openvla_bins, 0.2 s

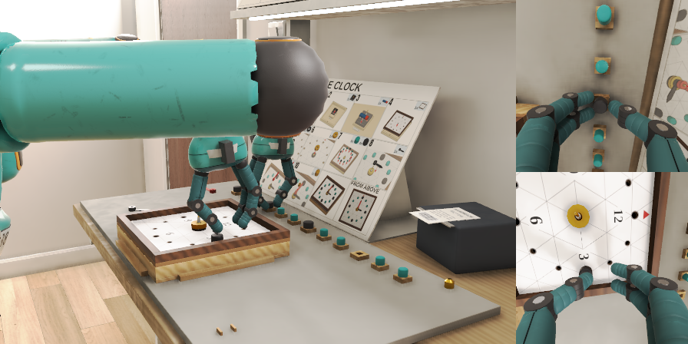R -46 75 853, 13 95 29, 88 -24 41, 22, tips 0 -20 145, 12 19 147, -12 19 146. L 24 58 1116, -6 98 19, 89 -4 46, 17, tips 0 17 145, 12 -18 146, -12 -16 147. Base. Camera 337, -1 -97 -22

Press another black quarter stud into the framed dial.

128 132 129 128 128 128 44 128 128 128 128 128 128 128 128 128 128 128 128 128 128 128 19 128 126 127 128 130 127 128 131 128 128 128 128
